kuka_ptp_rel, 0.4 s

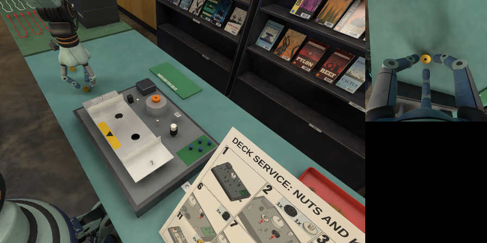R joints -49 22 105 -12 46 67, 297 357 838, 0 0 -100, 98 -17 0, 34, tips 0 -25 147, 21 13 147, -21 13 147. Torso joints 155. Base. Camera 138 -286 1295, 49 45 -75, 72 -69 6

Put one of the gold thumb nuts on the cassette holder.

PTP_REL {A1 0.10, A2 0.51, A3 0.46, A4 -0.18, A5 -0.97, A6 0.17}
GRIP(33.9)
